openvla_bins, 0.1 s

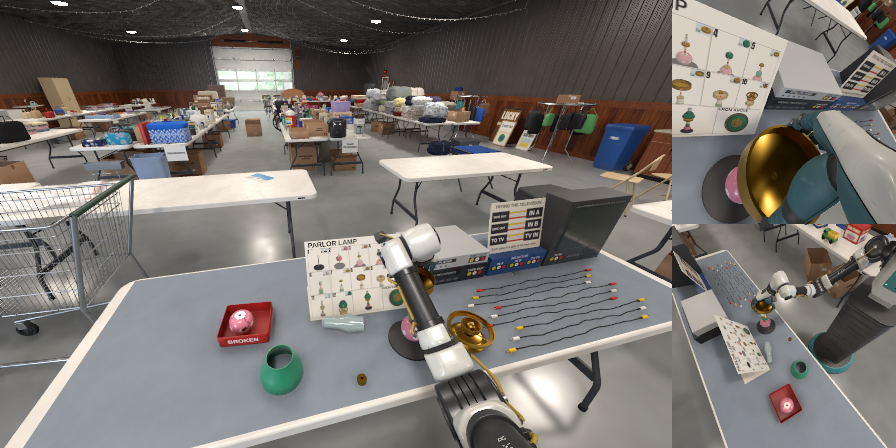R 227 165 762, 0 88 47, 46 -42 78, 96, tips 15 -17 121, 21 109 122, 4 109 124, -12 104 122, -28 102 104. Base. Camera 1530, 0 -88 -47

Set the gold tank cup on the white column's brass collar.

135 127 131 127 135 131 255 128 128 128 128 128 128 128 128 128 128 128 128 128 128 128 128 128 128
